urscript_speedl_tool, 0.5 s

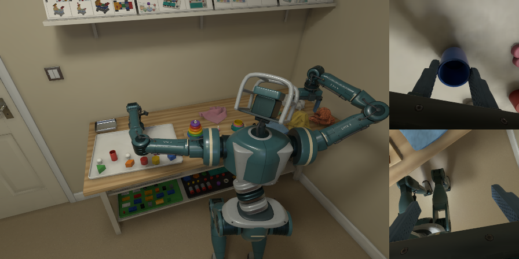R 583 620 1026, 0 100 0, 100 0 0, 110. L -360 844 1092, 0 100 0, 63 0 -77, 46. Base. Camera 909, -1 59 81, 100 1 0

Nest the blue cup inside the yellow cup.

speedl(in_tool([0.000, 0.000, 0.000, 0.00, 0.00, 0.00]), a=5) # right
rq_move(0) # right
speedl(in_tool([0.022, -0.002, -0.145, 0.00, 0.00, 0.00]), a=5) # left
rq_move(160) # left
set_base([0.000, 0.000, 0.000])
